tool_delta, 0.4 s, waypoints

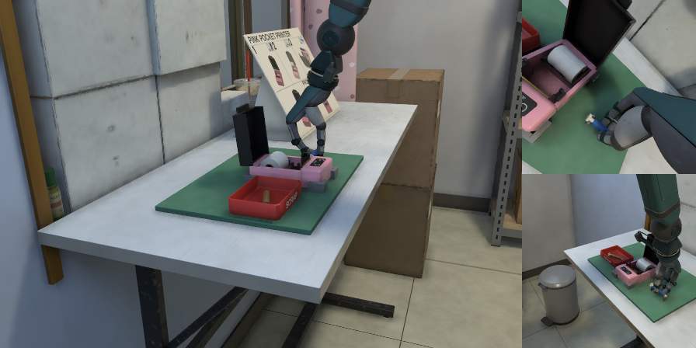R 108 289 974, 31 94 -14, -86 34 39, 7, tips 15 36 124, 20 58 125, 4 58 125. Camera 1074, -1 33 94, 100 3 0

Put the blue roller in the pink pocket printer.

R520480447500504503493t501514496i500490496m500495497
